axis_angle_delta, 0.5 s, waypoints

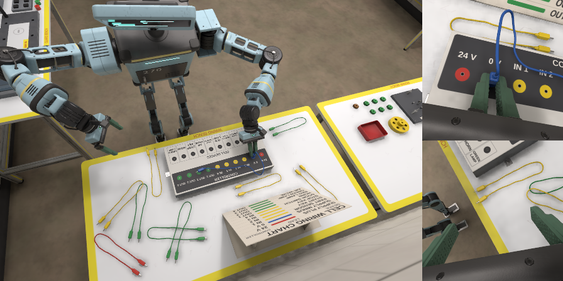R 472 -272 214, 15 45 -88, 95 -31 0, 110. L 645 315 72, 65 0 -76, 0 -100 0, 12. Base. Camera 988 -89 1056, -42 20 -88, 32 95 7

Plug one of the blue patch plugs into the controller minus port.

right position: 0.1 0.0 0.0
left position: 0.1 0.0 -0.6; rotation: -0.10 0.99 -0.02 0.5; gripper: 0.0
base: 0.0 0.0 0.0
